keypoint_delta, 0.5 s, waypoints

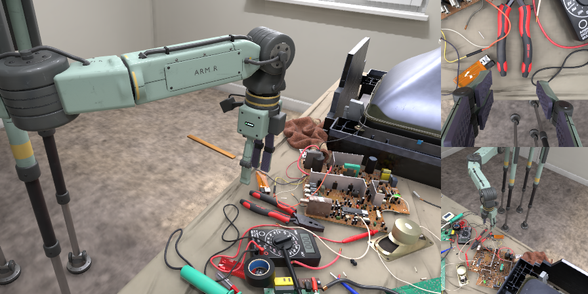R 89 391 575, 0 100 0, -54 0 -84, 55. Camera 479, 3 51 86, 100 -5 0

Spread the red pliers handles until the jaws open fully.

R509516494489500485510500517
